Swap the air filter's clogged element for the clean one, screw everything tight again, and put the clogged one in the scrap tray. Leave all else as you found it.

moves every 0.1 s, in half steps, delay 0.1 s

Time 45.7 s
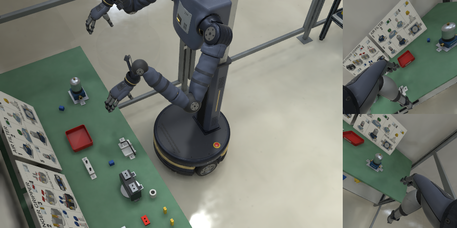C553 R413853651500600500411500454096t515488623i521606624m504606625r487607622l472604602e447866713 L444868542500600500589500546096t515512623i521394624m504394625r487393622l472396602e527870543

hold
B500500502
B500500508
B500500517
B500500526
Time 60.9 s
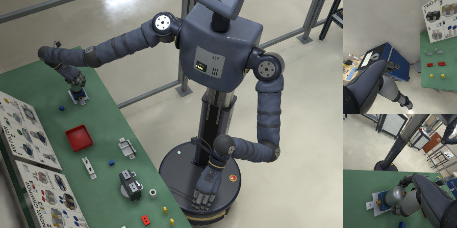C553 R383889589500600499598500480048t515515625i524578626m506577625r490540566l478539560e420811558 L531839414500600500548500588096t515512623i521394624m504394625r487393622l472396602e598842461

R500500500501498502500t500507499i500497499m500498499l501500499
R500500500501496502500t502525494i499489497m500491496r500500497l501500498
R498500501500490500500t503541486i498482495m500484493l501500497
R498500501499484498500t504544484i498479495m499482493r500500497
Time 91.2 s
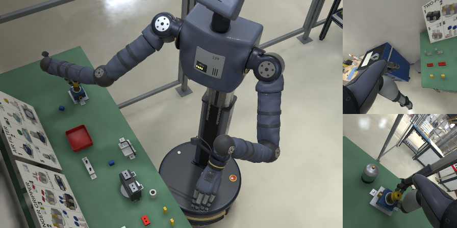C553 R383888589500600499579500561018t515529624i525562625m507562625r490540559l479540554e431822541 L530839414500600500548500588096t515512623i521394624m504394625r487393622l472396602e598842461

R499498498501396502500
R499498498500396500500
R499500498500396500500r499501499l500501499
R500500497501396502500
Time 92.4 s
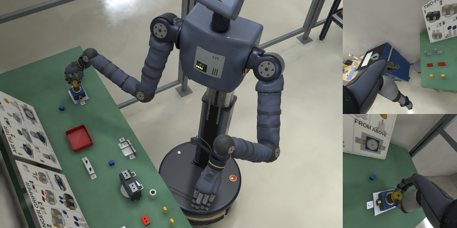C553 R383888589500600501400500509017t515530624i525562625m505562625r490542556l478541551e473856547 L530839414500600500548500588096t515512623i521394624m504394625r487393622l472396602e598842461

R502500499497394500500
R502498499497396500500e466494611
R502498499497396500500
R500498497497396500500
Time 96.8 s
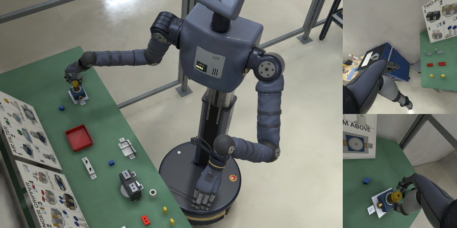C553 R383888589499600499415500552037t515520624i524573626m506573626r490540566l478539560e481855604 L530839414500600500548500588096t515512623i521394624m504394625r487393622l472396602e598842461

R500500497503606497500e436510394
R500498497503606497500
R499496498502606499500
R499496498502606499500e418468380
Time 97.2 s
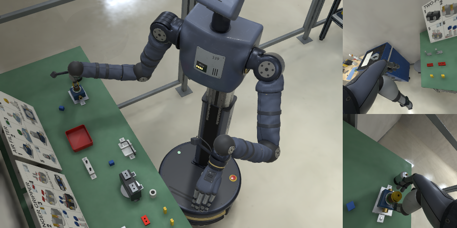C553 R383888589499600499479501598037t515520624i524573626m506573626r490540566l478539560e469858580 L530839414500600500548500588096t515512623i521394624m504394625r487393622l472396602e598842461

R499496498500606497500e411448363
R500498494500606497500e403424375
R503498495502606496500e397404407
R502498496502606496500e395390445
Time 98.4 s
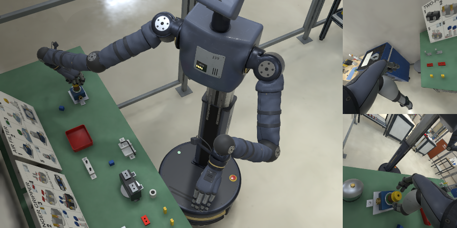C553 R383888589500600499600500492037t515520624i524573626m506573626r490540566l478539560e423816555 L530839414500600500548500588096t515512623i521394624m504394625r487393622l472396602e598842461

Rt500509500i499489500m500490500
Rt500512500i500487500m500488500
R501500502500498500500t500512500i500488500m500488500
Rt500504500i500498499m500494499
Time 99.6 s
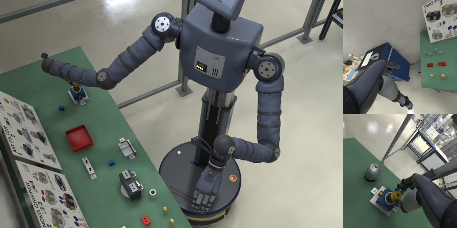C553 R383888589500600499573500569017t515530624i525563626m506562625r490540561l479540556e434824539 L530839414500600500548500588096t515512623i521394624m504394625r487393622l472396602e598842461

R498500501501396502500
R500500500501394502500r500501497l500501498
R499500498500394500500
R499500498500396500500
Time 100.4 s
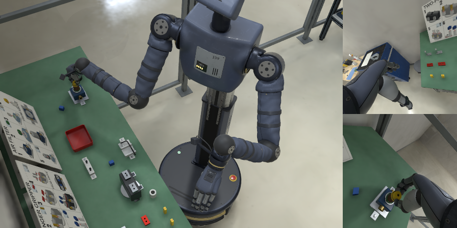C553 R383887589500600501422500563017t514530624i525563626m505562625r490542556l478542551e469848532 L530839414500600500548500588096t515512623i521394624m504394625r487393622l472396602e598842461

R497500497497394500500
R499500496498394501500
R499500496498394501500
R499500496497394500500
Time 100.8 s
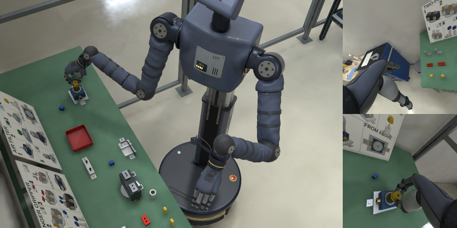C553 R383887589500600501400500498017t514530624i525563626m505562625r490543556l478542551e473857551 L530839414500600500548500588096t515512623i521394624m504394625r487393622l472396602e598842461

R499500496497396500500e470500613
R502500496497396500500
R502500496498396501500e450476595
R502500496500396500500t507529488
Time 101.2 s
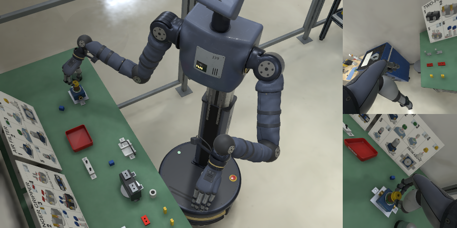C553 R383887589500600500432500427017t513530624i525562626m505562625r490543556l478542551e468858577 L530839414500600500548500588096t515512623i521394624m504394625r487393622l472396602e598842461

R502498496500396500500
R502498496497394500500e441438590
R502498496497394500500e440422599
R503498497500396500500e433408584
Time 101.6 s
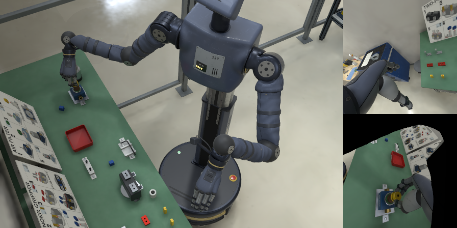C553 R382887589500600500507500400017t514529624i525561626m505560625r490543556l478542551e455848596 L530839414500600500548500588096t515512623i521394624m504394625r487393622l472396602e598842461

R503498497500398500500e425404551
R503500497500398500500
R502500499500396500500
R502498499498396501500
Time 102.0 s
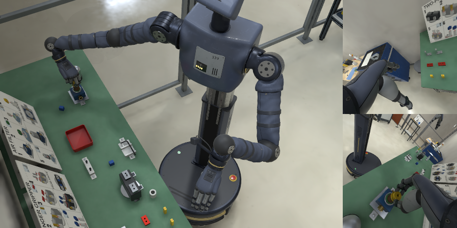C553 R382887589500600500576500435017t515529624i525561626m505560624r490543556l478542551e439829607 L530839414500600500548500588096t515512623i521394624m504394625r487393622l472396602e598842461

R502498499498396501500e462468477
R500498500500396500500e469458495
R500498500500424500500e480462504
R500498500500466500500
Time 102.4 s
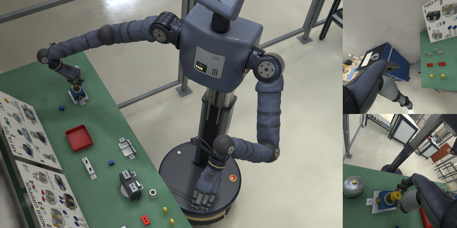C553 R383887589500600500600500506017t516529624i525562626m505560625r490543556l478542551e430820602 L530839414500600500548500588096t515512623i521394624m504394625r487393622l472396602e598842461

hold
hold
Rt502529489m500490495
Rt501514496i498492497m500495498
R500500500500502500500t501500500i500501500m501500500e498492504
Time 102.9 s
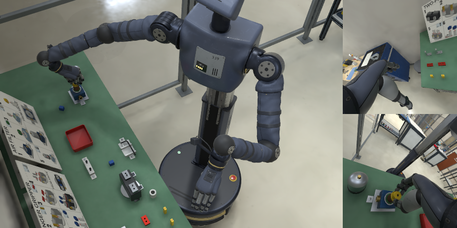C553 R383887589500600500599500514017t516529624i525562626m505560625r490543556l478542551e429818602 L530839414500600500548500588096t515512623i521394624m504394625r487393622l472396602e598842461

R501500502500506500500t500498500i500501500m500502500e497490505
R501500502500514500500t500497500i500502500m500503500e497490505
R501500502500550500500t500497500i500503500m500503500e499488511
R500500500498586501500t500493500i500510500m500509500r500499502l500499502
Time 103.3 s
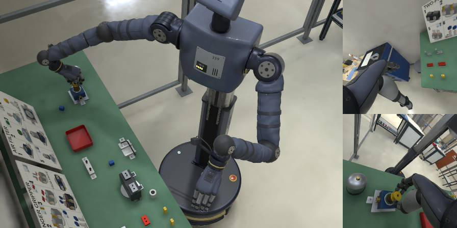C553 R383887589500600500600500508022t516526624i525564626m505563625r490543556l478542551e429816603 L530839414500600500548500588096t515512623i521394624m504394625r487393622l472396602e598842461

R498500501498602501500t500493500i499509500r500499503l500499503
R501500502500606500500t499497500i499505499m501506500r500498507l501498506
R503500500499606498500r500499506l500499504
R503500500498606501500i499500500m501501500l500500503
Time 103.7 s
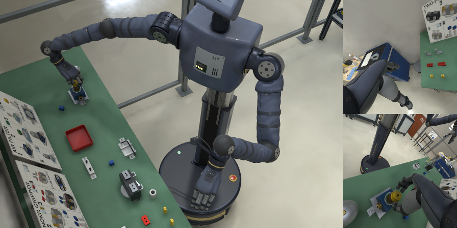C553 R383887589500600500580500440038t516519624i525573626m505571625r490541560l478540554e434817611 L530839414500600500548500588096t515512623i521394624m504394625r487393622l472396602e598842461

R500498500500606500500t500501500r500500502l500500502
R498498501500606500500r500500502
R501500502500606503500r500500502
R501500502500604503500r500500502l501500501
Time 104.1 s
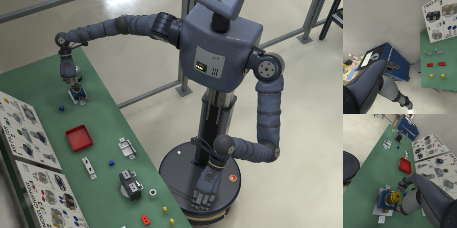C553 R383887589501600500502500400037t515521624i524573626m506572625r490540565l478540558e456826628 L530839414500600500548500588096t515512623i521394624m504394625r487393622l472396602e598842461

R500498500498602501500
R500500497498602501500e585546501
R500500497501600502500l500499501e578558480
R500500497501596502500
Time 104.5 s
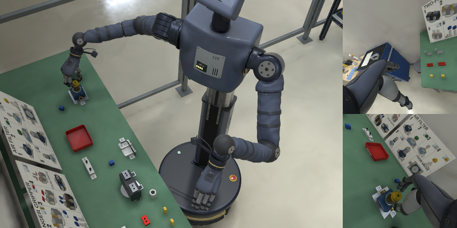C553 R383887589501600500431500428037t515521624i524573626m506572625r490540566l479540559e475835629 L530839414500600500548500588096t515512623i521394624m504394625r487393622l472396602e598842461

R500500497501598502500e549566447
R500502497501602502500
R499500496501606502500
R499500496503606500500
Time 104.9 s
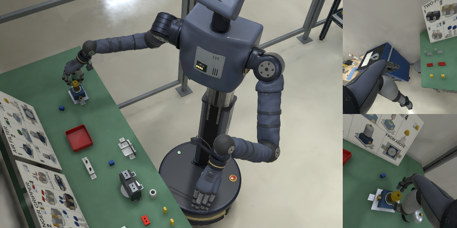C553 R383887589500600499401500486037t515521624i524573626m506572625r490540566l479539560e482846620 L530839414500600500548500588096t515512623i521394624m504394625r487393622l472396602e598842461

R499500496502606499500
R499500496502606499500
R500500497503606497500
R500500497503606497500e436506394
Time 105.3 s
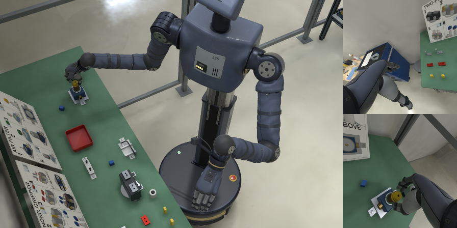C553 R383887589499600498422501562037t515521624i524573626m506572625r490540566l479539560e479858594 L530839414500600500548500588096t515512623i521394624m504394625r487393622l472396602e598842461

R499498496502606499500
R500496497502606499500
R499496498503606497500e417462382
R499496498503606497500e408440365
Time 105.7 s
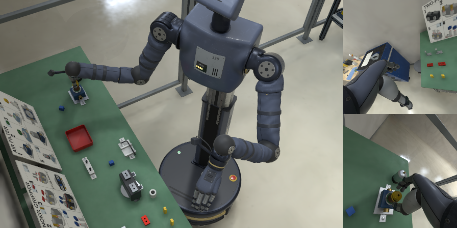C553 R383887589499600498491501600037t515521624i524573626m506572625r490540566l479539560e464857572 L530839414500600500548500588096t515512623i521394624m504394625r487393622l472396602e598842461

R500498494500606497500e403416380
R500498494500606497500e396398415
R502498496500604497500e394388454
R500498497500604497500e398386492
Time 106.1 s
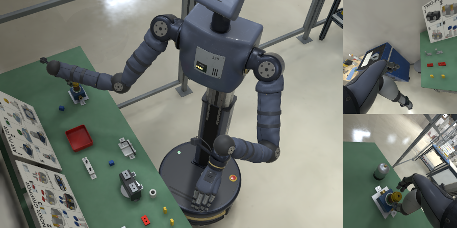C553 R383887589499600499566501575037t515521624i524573626m506572625r490540566l479539560e444841548 L530839414500600500548500588096t515512623i521394624m504394625r487393622l472396602e598842461

R499496498500606497500e411390529
R500496497499604498500e429410550
R500496497500572500500
R500498497502530499500
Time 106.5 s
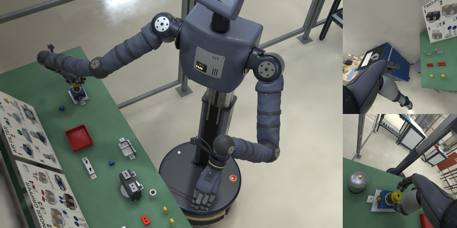C553 R383887589500600499600500498037t515521624i524573626m506572625r490540566l479539560e424816554 L530839414500600500548500588096t515512623i521394624m504394625r487393622l472396602e598842461

hold
hold
Rt500501500i500498500m500499500
R500500503498498501500t500510500i500489500m500490500
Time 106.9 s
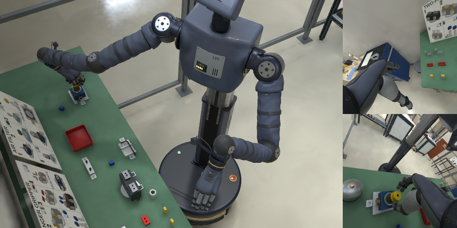C553 R383887588500600500600500491037t515521624i524573626m506572625r490540566l479539560e423816554 L530839414500600500548500588096t515512623i521394624m504394625r487393622l472396602e598842461

R500500503498496501500t500512500i500487500m500489500
R501500502500496500500t500511500i500488500m500488500
R502500499502490499500t500498500i500498499m500498500
R502500499500478500500t501512496i499493497m500496497r500500499l500500499
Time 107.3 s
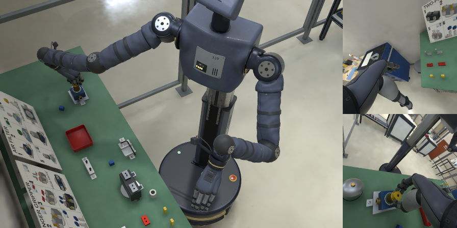C553 R383887589500600499600500493021t515527625i524564627m506563626r490540566l479539560e423816554 L530839414500600500548500588096t515512623i521394624m504394625r487393622l472396602e598842461

R500502500500446500500t502524491i498489495m499492495r500500497l501500497
R500500500500414500500t502524492e539530432
R500498500501398502500t502524492i498487496m499492497r500500497l501501497
R500498500501394502500t503525491i497485495m500490496r500500497l501501497
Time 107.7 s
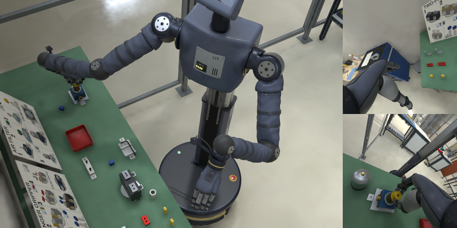C553 R383887589500600499594500533018t515529624i524563625m506562624r490540564l479539557e428821545 L530839414500600500548500588096t515512623i521394624m504394625r487393622l472396602e598842461

R500500500500394500500t504528489i497483494m500489495r500500497e576548429
R500500500500396500500t504529489i497482494m500488495r500500497l500500498
R500500500501396502500r500500497l500500498
R500500500501394502500l500500498
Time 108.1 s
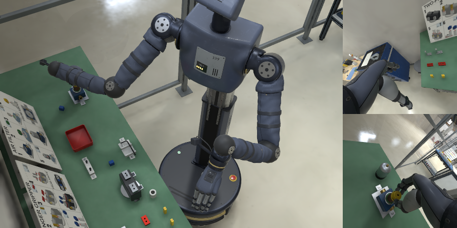C553 R383887589500600499542501591018t515530624i524564626m506562624r490540560l479540554e445831530 L531839414500600500548500588096t515512623i521394624m504394625r487393622l472396602e598842461

R499500498501394502500
R499500498500396500500r500501498l500501499
R499500498500396500500
R499500498500396500500
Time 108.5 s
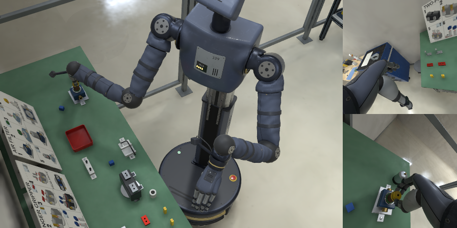C553 R383887589500600499464501593018t514530624i525564626m506562625r490540558l479540552e462841526 L531839414500600500548500588096t515512623i521394624m504394625r487393622l472396602e598842461

R499500498498394501500r499501499l500501499e549564576
R499500498498394501500
R500500497498394501500
R500500497498394501500t506528488m500487494r500502499
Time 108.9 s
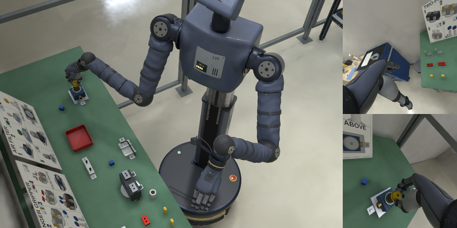C553 R383887589500600500405500530017t514530624i525564626m506562625r490542556l478542551e473856547 L530839414500600500548500588096t515512623i521394624m504394625r487393622l472396602e598842461

R499500496498394501500
R500500494497394500500e478506616
R500500494499396498500
R500500494499396498500
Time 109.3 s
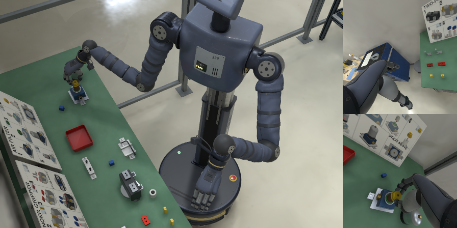C553 R383887589500600501408500461017t514530624i525563626m506562625r490543556l478542551e471859568 L530839414500600500548500588096t515512623i521394624m504394625r487393622l472396602e598842461

R503500495499394498500e446470591
R503500495497396500500
R503498495497396500500e438448582
R503498495499394498500e440432596
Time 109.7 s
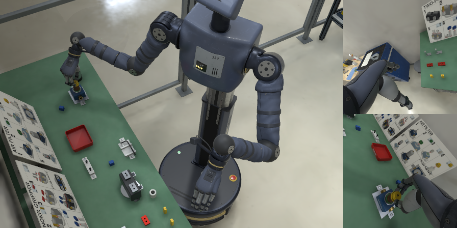C553 R382887589499600500474500403017t513529624i524562626m506561624r490543556l478542551e457850593 L530839414500600500548500588096t515512623i521394624m504394625r487393622l472396602e598842461

R503498497500396500500t508530488m500489495e436416594
R503498497500396500500e429404574
R504498499499396498500e422406535
R504498499499398498500
